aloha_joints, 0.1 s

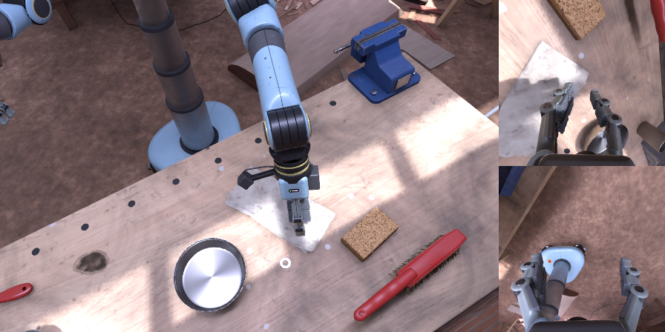R joints 29 0 86 0 -115 0, 515 -241 980, 0 0 -100, 0 -100 0, 104. L joints 44 32 39 21 -64 80, 603 615 946, 34 20 -92, 90 21 38, 28. Torso joints 585. Camera 880 651 1626, -49 -22 -85, -28 96 -9
[0.767, 0.567, 0.675, 0.358, -1.121, 1.395, 0.27, 0.514, 0.000, 1.501, 0.000, -2.009, 0.000, 1.00, 0.585]

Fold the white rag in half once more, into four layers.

[0.762, 0.569, 0.720, 0.378, -1.237, 1.259, 0.27, 0.513, -0.001, 1.501, -0.001, -2.009, 0.000, 1.00, 0.585]
